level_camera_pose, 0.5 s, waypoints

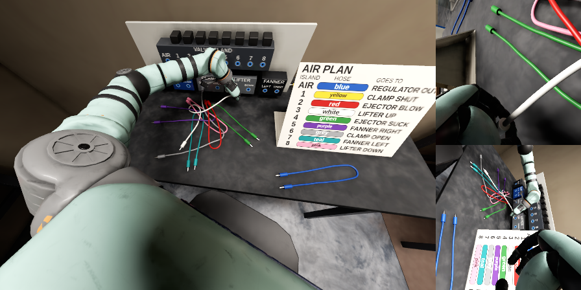R 396 244 76, 24 94 25, -72 0 70, 13, tips 14 22 90, 14 58 91, 5 36 62. L 51 491 539, 9 86 50, -74 -28 61, 0, tips 14 -34 91, 16 -41 91, 5 -38 53. Base. Head 30 56. Camera 536, -4 87 49, 100 5 0
R599561269524594525428500570013t500500500i500500500m500500500 L513623385509586550426472561000t500500500i500500500m500500500 B500500500 E500500

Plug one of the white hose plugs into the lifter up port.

L513623384513584553451459577000t502490495i501507495m500499500
